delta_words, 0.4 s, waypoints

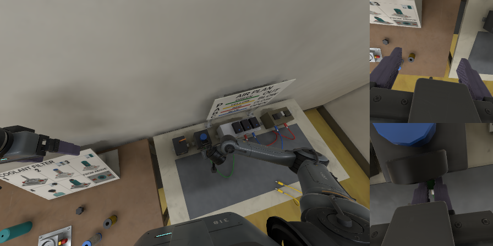R 136 801 118, -7 97 25, 96 0 28, 14. L -374 368 46, 0 100 0, 98 0 19, 94. Base. Head -11 69. Camera 857, 0 93 36, 100 0 0

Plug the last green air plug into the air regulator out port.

R left 5 up 1 away 16 tipaway 1 close 13 L left 1 up 1 away 1 tipaway 0 B500500500
